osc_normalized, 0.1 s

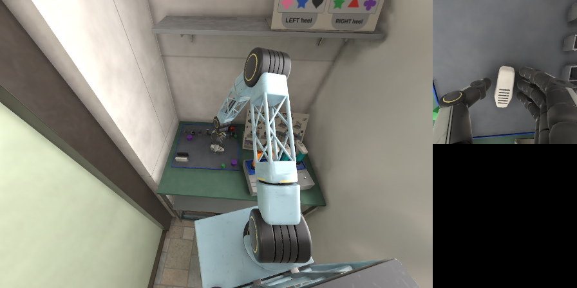R 719 30 43, 10 12 -99, 93 -36 5, 53, tips 0 -40 176, 30 37 178, 0 37 178, -30 38 178. Base. Camera 15 186 952, 62 -14 -77, -22 -98 0

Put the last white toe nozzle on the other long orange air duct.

[0.000, -0.004, 0.007, 0.000, 0.000, 0.000, 0.33, 0.000, 0.017, -0.003, 0.000, -0.010, 0.000, 0.000, -0.019, 0.001, 0.000, -0.010, 0.000, 0.000, 0.000, 0.000]
